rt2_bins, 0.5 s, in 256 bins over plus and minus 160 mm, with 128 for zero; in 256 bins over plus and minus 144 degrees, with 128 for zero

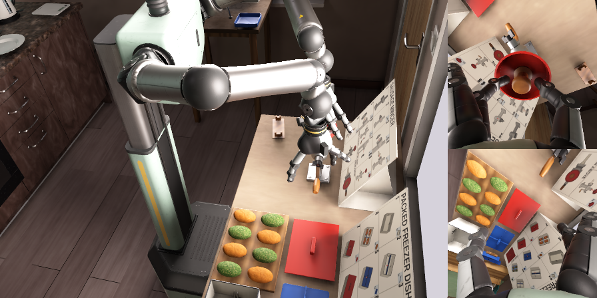R 556 -262 288, -1 -1 -100, 80 60 -1, 123, tips 0 -71 145, 23 99 132, 0 69 147, -23 102 129. L 561 -20 259, 6 -4 -100, -78 62 -7, 42, tips 0 30 144, 23 -100 132, 0 -29 146, -23 -102 129. Base. Camera 613 -1110 1154, -26 69 -67, 96 25 -11

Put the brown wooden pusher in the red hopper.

0 128 128 128 128 128 128 8 128 128 128 128 128 128 128 128 128 128 128 128 114 152 175 128 128 128 170 128 128 128 128 129 128 128 128 128 128 128 128 128 128 128
